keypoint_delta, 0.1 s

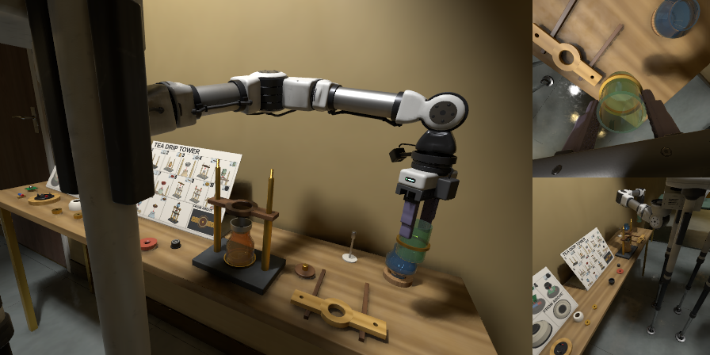R 312 216 449, 1 100 0, 88 -1 48, 51. Base. Camera 432, 2 28 96, 100 -6 0

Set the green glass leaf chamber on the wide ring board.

R472463512510499506486500495 B500500500
